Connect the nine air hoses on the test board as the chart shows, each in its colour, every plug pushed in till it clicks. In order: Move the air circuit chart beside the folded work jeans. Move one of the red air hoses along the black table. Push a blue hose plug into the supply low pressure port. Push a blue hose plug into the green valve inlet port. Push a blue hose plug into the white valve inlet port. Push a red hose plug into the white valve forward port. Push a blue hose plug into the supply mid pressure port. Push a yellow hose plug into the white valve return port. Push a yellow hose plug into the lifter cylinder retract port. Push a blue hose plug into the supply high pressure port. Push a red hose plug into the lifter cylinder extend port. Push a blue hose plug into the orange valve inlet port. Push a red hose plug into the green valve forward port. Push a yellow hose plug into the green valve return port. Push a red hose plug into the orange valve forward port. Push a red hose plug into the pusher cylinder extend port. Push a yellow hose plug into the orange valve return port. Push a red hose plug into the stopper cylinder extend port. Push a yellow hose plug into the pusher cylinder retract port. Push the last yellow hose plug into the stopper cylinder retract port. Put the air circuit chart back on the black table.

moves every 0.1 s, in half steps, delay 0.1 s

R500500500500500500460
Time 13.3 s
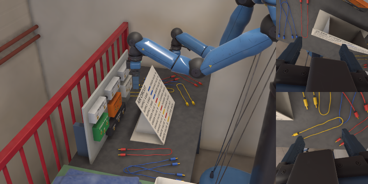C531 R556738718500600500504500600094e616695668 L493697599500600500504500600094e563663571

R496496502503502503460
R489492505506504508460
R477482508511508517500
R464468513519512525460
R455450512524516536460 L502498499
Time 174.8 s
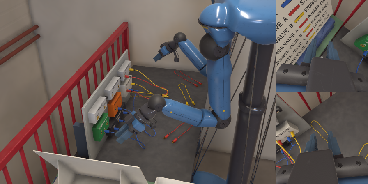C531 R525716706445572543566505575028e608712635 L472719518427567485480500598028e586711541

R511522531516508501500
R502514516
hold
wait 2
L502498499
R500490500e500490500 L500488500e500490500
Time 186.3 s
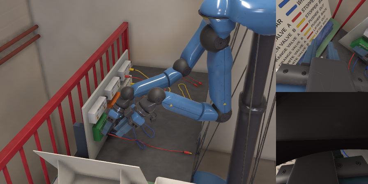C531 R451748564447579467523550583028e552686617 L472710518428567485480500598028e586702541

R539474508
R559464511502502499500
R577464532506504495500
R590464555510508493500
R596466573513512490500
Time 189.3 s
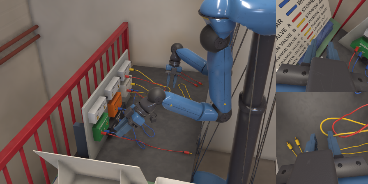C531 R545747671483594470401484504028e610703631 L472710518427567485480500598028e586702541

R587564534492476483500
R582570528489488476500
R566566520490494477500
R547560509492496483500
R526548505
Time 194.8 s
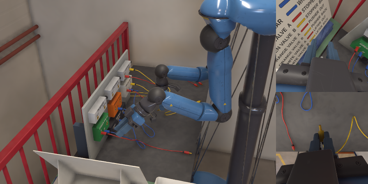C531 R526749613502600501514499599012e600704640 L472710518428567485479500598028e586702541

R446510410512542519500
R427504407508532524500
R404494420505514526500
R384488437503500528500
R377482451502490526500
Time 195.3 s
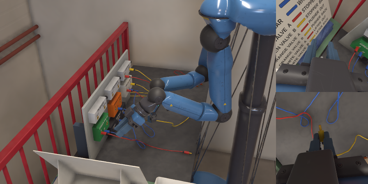C531 R507750589484598512541496591012e583701629 L472710518428567485479500598028e586702541

R377478461502484526500
R384476470503484523500
R393476479505486519500
R409484489504488515500
R423496498503492510500
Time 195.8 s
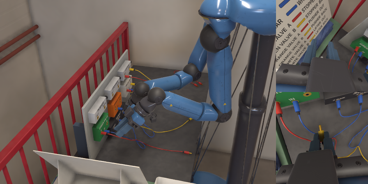C531 R476745579463592512530500595012e565693617 L472710518428567485479500598028e586702541

R442510507500494507500
R459516512
R473516513
R482508509
R492504506
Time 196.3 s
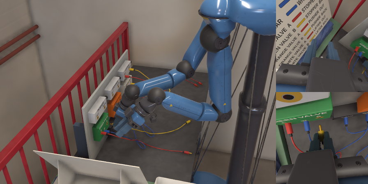C531 R463748580459591511527500596012e556687614 L472710518428567485480500598028e586702541

hold
hold
hold
R497498502
R494496502
R492496503
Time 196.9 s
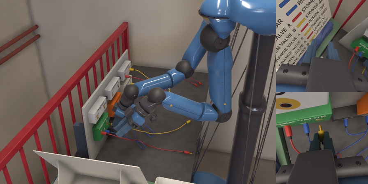C531 R462748581459591511527500596012e555687614 L472710518427567485480500598028e586702541

R492498503
R492500503
R492500503
R490500503
R487500503
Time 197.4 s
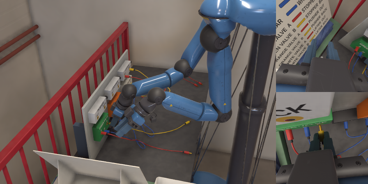C531 R460748582459591511527500596012e553686614 L472710518427567485480500598028e586702541

R484500505
R479500506
R479500506
R479498506
R479498506
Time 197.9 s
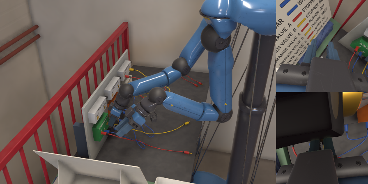C531 R457748582460591511527500596012e550683613 L472710518427567485479500598028e586702541

hold
R491500504
R497500502
R503498500
R507498500
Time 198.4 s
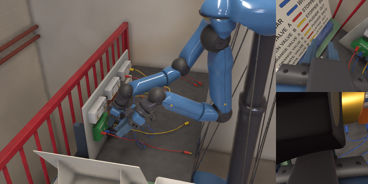C531 R456748582460591511527501596012e550683613 L472710518427567485480500598028e586702541

hold
R507498500
hold
hold
R507498500502502499516
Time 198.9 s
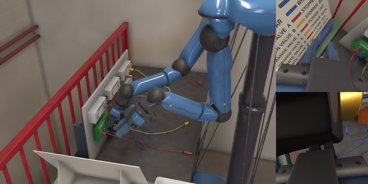C531 R456748582459591511527501596012e551684614 L471710518428567485480500598028e586702541

hold
hold
hold
hold
hold
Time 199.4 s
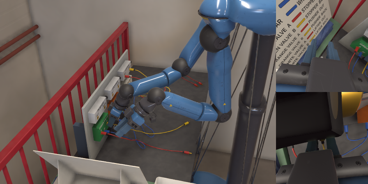C531 R457748582459591512527500596028e551684614 L471710518428567485480500598028e586702541

R503496500
R506490498
R512480496
R530468497
R551458504500504500500
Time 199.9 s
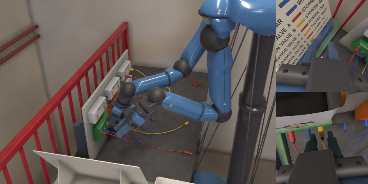C531 R460744582459591512528500596028e553685614 L471710518428567485480500598028e586702541

R572452528500514503500
R584450554500522503500
R589454570500526503500
R587458577497530502500
R581462589494536502500
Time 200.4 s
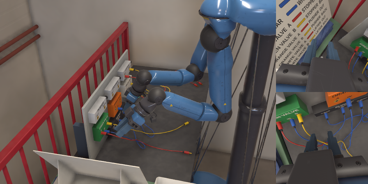C531 R480731594459590517543502590028e569696622 L472710518427567485480500598028e586702541

R571466602494542502500
R557470610492550503500
R543472613490556503500
R535476614488558504500
R529482614488560507500
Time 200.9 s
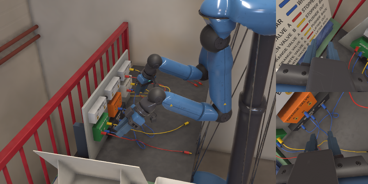C531 R496722622466591525577512563028e583702633 L472710518427567485480500598028e586702541

R524488610488560507500
R520492608488562507500
R521494610489562509500
R528494612489562509500
R531494613489562509500
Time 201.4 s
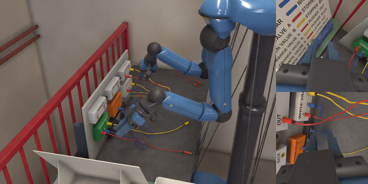C531 R502719652475592530597523509028e587703639 L472710518427567485480500598028e586702541

R532494611490562510500
R537496610493564510500
R540498605493564510500
R542500601491562512500
R547502600491562512500
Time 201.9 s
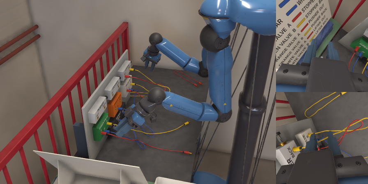C531 R512719682485594532583530452028e588703644 L472710518427567485480500598028e586702541

R552504601493562510500
R559506601493562510500
R563506595493562510500
R568506589494562509500
R576510583494562509500
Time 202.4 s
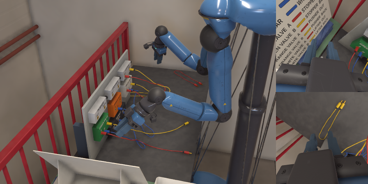C531 R527720708493595530539530413028e588703649 L472710518427567485480500598028e586702541

R582514578494562509500
R587518574495562506500
R589522570495562506500
R591526566492562506500
R595530561490560503500
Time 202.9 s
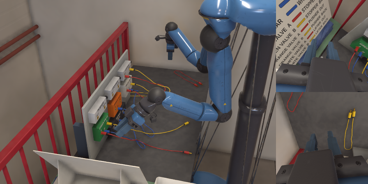C531 R550725728502597525482525405028e590702655 L472710518427567485480500598028e586702541

R598538556488560501500
R598548549487558500500
R594562537482554496500
R583574527477550493500
R573588513470542487500
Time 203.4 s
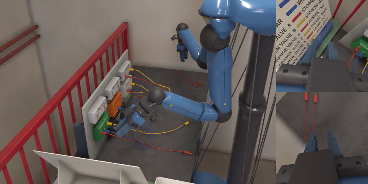C531 R575738741512599506436512424028e593701663 L472710518427567485480500598028e586702541

R563596500466534486500
R557590489466528486500
R551578481467524487500
R538566481474518489500
R527556482484512492500
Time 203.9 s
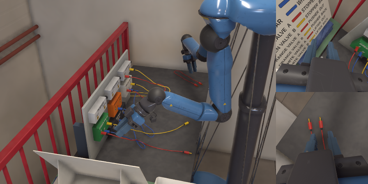C531 R591762740521593471417501444028e593696678 L472710518427567485480500598028e586702541

R513544487492506496500
R505530494
R500516497
hold
hold
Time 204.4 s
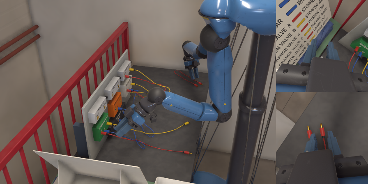C531 R593771737522591464415500447028e594693683 L472710518427567485480500598028e586702541

hold
R505514496
R507528492500498500500
R506538491
R504540495
R503536498500500500500
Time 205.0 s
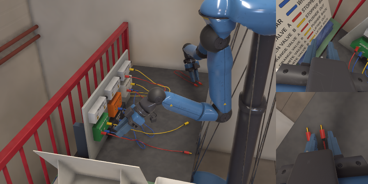C531 R594777736523591465416500446028e594693684 L472710518427567485480500598028e586702541

R502530499
R500520500
R500512500500500500472
R500506500
hold
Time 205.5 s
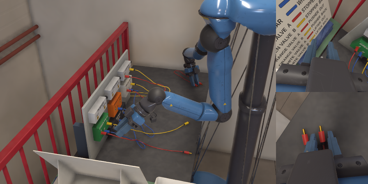C531 R595784735523591464416500446028e593690689 L472710518427567485480500598028e586702541

hold
hold
hold
R500500500
R500492500
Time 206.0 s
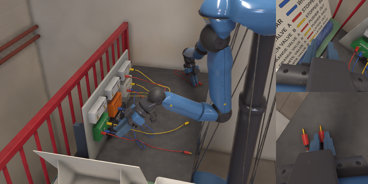C531 R595784735523591464416500446012e593690689 L472710518428567485480500598028e586702541

R501476502
R504452502
R512436499500498500500
R545434486506494501500
R579438472508490501500
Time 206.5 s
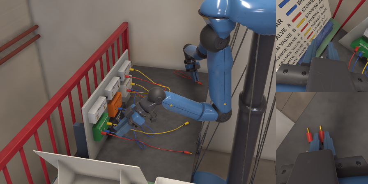C531 R596775736523591465416500446012e594694682 L472710518428567485480500598028e586702541

R593442454509488498500
R586446444508482497500
R536452442504464499500
R483456448501444502500
R442466457498434504500
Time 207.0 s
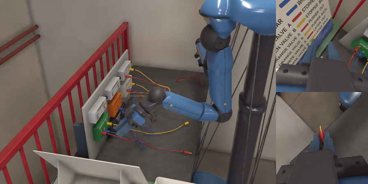C531 R614759725527594477427504432012e600702658 L472710518427567485479500598028e586702541

R420478461494432505500
R409486464491430504500
R409490466492430506500
R411494462492432506500
R412496457491432504500
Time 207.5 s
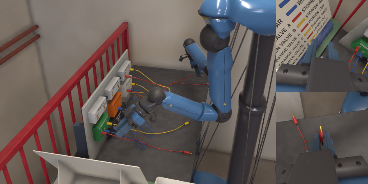C531 R594753714533594493483499401012e600704642 L471710518428567485479500598028e586702541

R412496451488432504500
R416498446488432504500
R423500438490432503500
R425500431490432503500
R430498428488432501500
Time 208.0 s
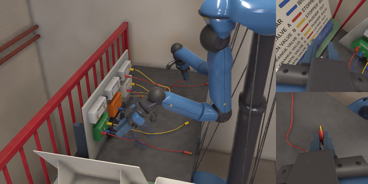C531 R571752700531595506545491411012e605704636 L471710518428567485479500598028e586702541

R437496425488430501500
R445498421487430500500
R450502418489430499500
R454502417489430499500
R460500415489430499500
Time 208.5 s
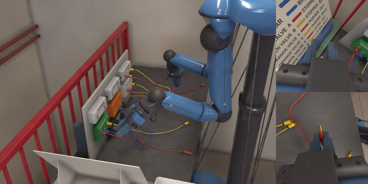C531 R555751679525596516589483459012e612703636 L472710518428567485479500598028e586702541

R466500413490428497500
R470500412490428497500
R473500412490428497500
R474500414492428499500
R474502414493428500500
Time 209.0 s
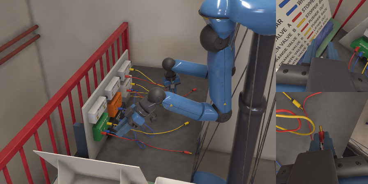C531 R546751655515596522595480525012e617702641 L472710518427567485479500598028e586702541

R474502414493428500500
R469500410494428502500
R458500406494432505500
R437498405493438508500
R412494408493446513500
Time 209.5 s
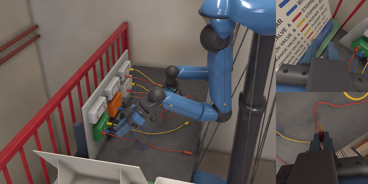C531 R538751631498598522559483579012e614703646 L472710518427567485479500598028e586702541

R389488427495462519500
R372482447496478521500
R364478463495486524500
R367476474497490525500
R378474482499492521500
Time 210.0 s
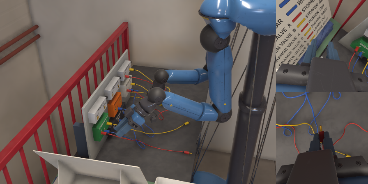C531 R508748613476596514533494594012e594704638 L472710518428567485479500598028e586702541

R389472487499492518500
R403482491499494516500
R416494499500494513500
R435510504
R453522508
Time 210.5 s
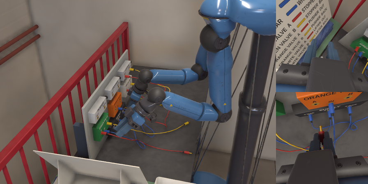C531 R480743610461591512527499596012e577700632 L472710518428567485480500598028e586702541

R469520509500500503500
R480512507
hold
R497500500
hold
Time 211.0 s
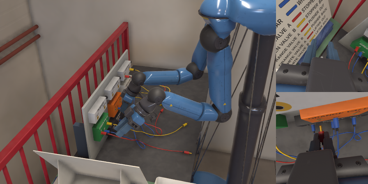C531 R472747612459591511527500596012e571698631 L472710518428567485480500598028e586702541

hold
R495500504500498500500
R490502507
R490502507500498500500
R491502504
R492500503
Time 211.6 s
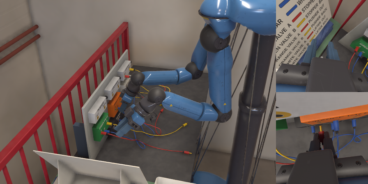C531 R470748612459591511526500597012e570698631 L472710518428567485480500598028e586702541

R492500503
R490500503
R487500503
R483502508
R480502510500500500500
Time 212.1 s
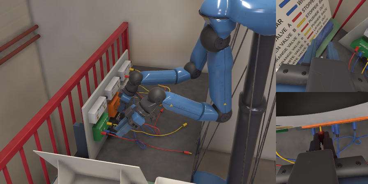C531 R468748613459591511525500597012e568697631 L472710518427567485480500598028e586702541

R480504510
R479504509
R482504509
hold
R489502506
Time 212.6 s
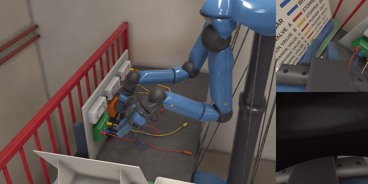C531 R465748614460591510525500597012e565696630 L472710518427567485480500598028e586702541

R495502504
R504502502
R508502501
R510500500
hold
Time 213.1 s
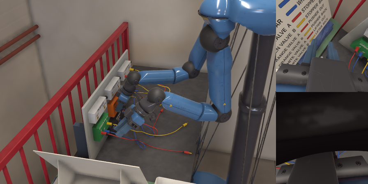C531 R465748614459591510525500597012e566696631 L471711518428567485480500598028e586702541

hold
R508500501500500497516
hold
hold
hold
